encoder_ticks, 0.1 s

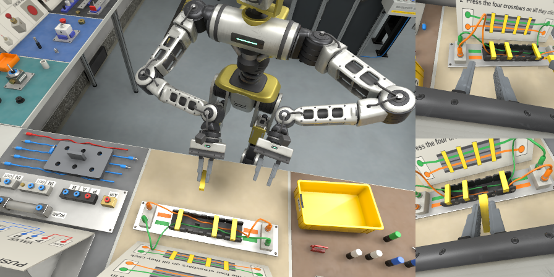R joints 65 15 -79 99 21 -76 -112, 538 38 134, 74 19 -64, 25 -97 0, 15. L joints 94 59 -117 134 15 -70 -81, 472 212 151, 83 2 -56, 2 -100 0, 34. Torso joints 470. Base. Camera 879 194 877, -54 -23 -81, -42 91 2
2785,2221,1144,3172,2282,1183,779,15,3113,2720,715,3568,2213,1253,1127,34,470,0,0,2048

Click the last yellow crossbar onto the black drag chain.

2786,2222,1144,3173,2283,1183,778,0,3113,2722,714,3570,2212,1252,1127,34,470,0,0,2048
